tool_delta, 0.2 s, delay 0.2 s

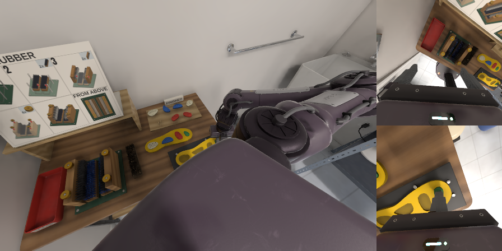R 163 606 328, 1 100 0, 100 -1 4, 0. L -507 226 61, 0 100 0, 66 0 75, 110. Base. Head -49 54. Camera 1447, 0 82 58, 100 0 0

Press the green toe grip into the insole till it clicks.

R500500498500500500532 L499499500500500500500 B500500500
